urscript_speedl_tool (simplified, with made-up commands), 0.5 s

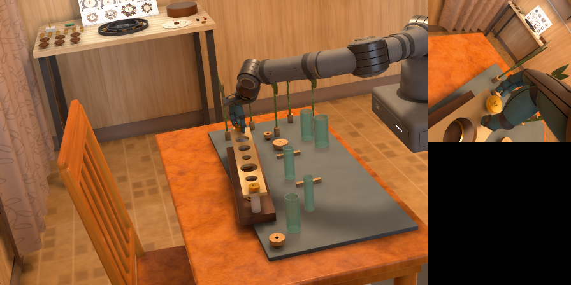R -8 730 1615, 0 100 0, -33 0 94, 48, tips 13 9 104, 17 70 105, 4 70 105. Base. Camera 845, -5 43 90, 99 11 0

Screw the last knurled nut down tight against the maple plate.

speedl(in_tool([-0.001, -0.002, 0.003, 0.01, 0.00, -0.99]), a=5)
rq_move(104)
set_thumb([0.000, 0.000, 0.000])
set_index([0.000, 0.000, 0.000])
set_middle([0.000, 0.000, 0.000])
set_base([0.000, 0.000, 0.000])
